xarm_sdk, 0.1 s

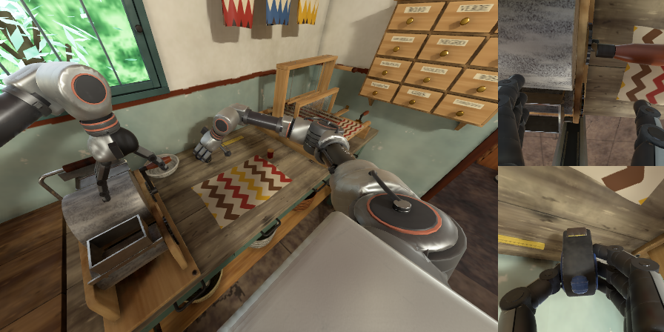R 717 -280 1007, 54 27 -80, -45 89 0, 27, tips 0 -24 145, 23 20 147, 0 20 146, -23 20 146. L 559 -18 1141, 0 0 -100, 0 -100 0, 126, tips 0 76 145, 23 -74 147, 0 -74 147, -23 -74 147. Base. Head -40 42. Camera 115 -54 1467, 58 -48 -66, -64 -77 0
right.set_servo_cartesian([717.3, -279.8, 1007.1, -179.7, 36.9, -153.0])
right.set_gripper_position(179)
right.move_thumb(0.0, -24.2, 144.6)
right.move_index(23.0, 20.2, 146.7)
right.move_middle(0.0, 20.0, 146.3)
right.move_ring(-23.0, 19.7, 146.3)
left.set_servo_cartesian([558.8, -17.7, 1141.4, -179.9, 0.1, 0.0])
left.set_gripper_position(850)
left.move_thumb(0.0, 75.8, 144.9)
left.move_index(23.0, -74.1, 146.5)
left.move_middle(0.0, -74.1, 146.5)
left.move_ring(-23.0, -74.1, 146.5)
base.move(0.0, 0.0, 0.0)
head.move(-39.5, 41.6)

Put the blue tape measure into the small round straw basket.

right.set_servo_cartesian([747.7, -238.4, 1005.8, -180.0, 37.3, -159.0])
right.set_gripper_position(78)
right.move_thumb(0.0, -6.1, 138.0)
right.move_index(23.0, 9.5, 143.6)
right.move_middle(0.0, 9.3, 142.7)
right.move_ring(-23.0, 9.1, 142.7)
left.set_servo_cartesian([558.3, -17.3, 1141.6, -180.0, 0.0, 0.0])
